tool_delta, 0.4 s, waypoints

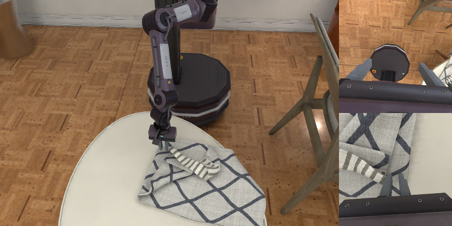R -62 1083 849, 1 100 1, -99 0 17, 14. L 444 614 1432, 0 100 0, -11 0 -99, 110. Camera 1489, -2 71 70, 100 3 0

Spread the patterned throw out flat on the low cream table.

R493522538500501505499 L500499500500500500500
